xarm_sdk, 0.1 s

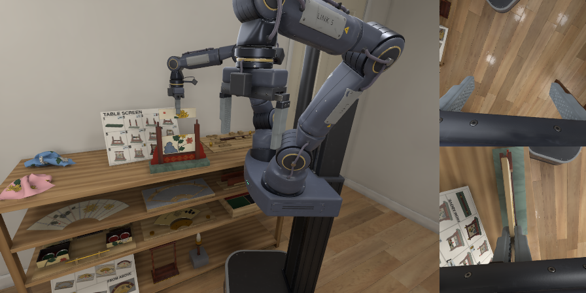R 509 -232 306, 0 0 -100, -34 94 0, 5. L 259 460 415, 0 0 -100, -71 71 0, 110. Base. Camera 327 864 544, -3 -93 -36, -100 2 3
right.set_servo_cartesian([508.8, -231.7, 305.8, -179.9, 0.0, -160.3])
right.set_gripper_position(37)
left.set_servo_cartesian([258.8, 459.6, 415.4, 180.0, -0.1, -135.0])
left.set_gripper_position(850)
base.move(0.0, 0.0, 0.0)

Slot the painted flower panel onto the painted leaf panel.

right.set_servo_cartesian([508.9, -230.8, 300.3, -179.9, 0.1, -160.2])
right.set_gripper_position(0)
left.set_servo_cartesian([258.6, 459.4, 415.4, 179.9, 0.0, -135.0])
